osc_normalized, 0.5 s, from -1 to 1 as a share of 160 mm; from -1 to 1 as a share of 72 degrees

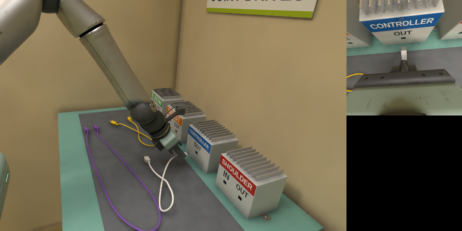R 642 69 47, 62 0 -78, -1 -100 0, 15. Camera 301 -509 484, 42 81 -41, 90 -43 8

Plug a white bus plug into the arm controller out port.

[0.118, -0.011, 0.009, 0.000, 0.000, 0.000, 0.86]
